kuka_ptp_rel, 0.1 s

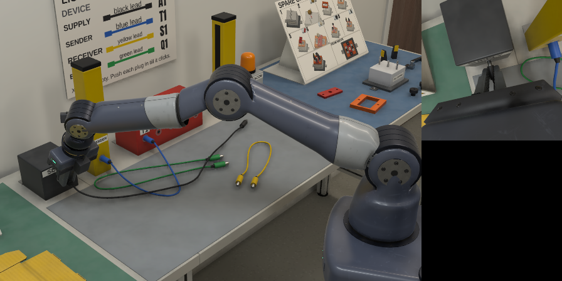R joints -6 74 26 -17 59 41, 814 22 853, 40 -21 -89, -48 -88 -1, 14. Torso joints 455. Base. Camera 147 1142 1660, 23 -84 -49, -97 -25 -1

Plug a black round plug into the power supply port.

PTP_REL {A1 0.09, A2 0.42, A3 -0.86, A4 0.11, A5 0.40, A6 -0.25}
GRIP(0.3)
